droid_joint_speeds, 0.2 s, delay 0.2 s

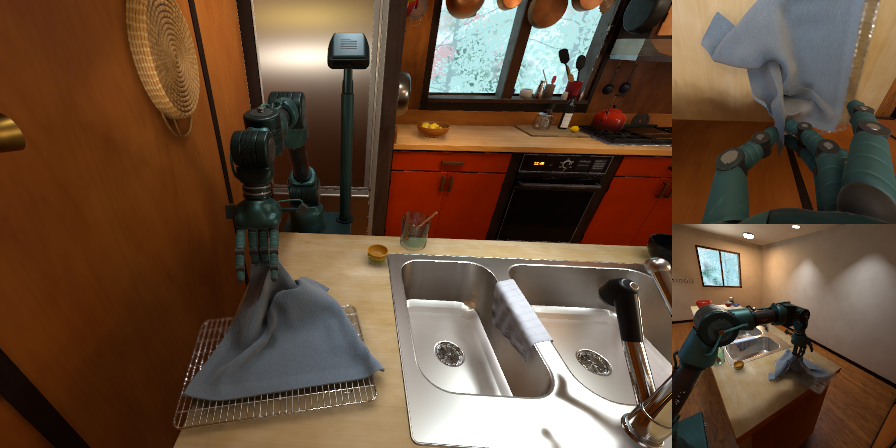R joints -1 27 70 1 72 -10, 669 6 1121, 18 0 -98, 97 17 18, 3, tips 0 -15 144, 35 79 145, 12 6 148, -12 6 147, -35 78 144. Camera 1212 213 1552, -85 -5 -52, -7 100 0

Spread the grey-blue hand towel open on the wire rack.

[0.04, 0.07, -0.32, -0.14, 0.04, -0.22, 1.00, 0.000, 0.000, 0.000, 0.000, 0.000, 0.000, 0.000, 0.000, 0.000, 0.000, 0.000, 0.000, 0.000, 0.000, 0.000]
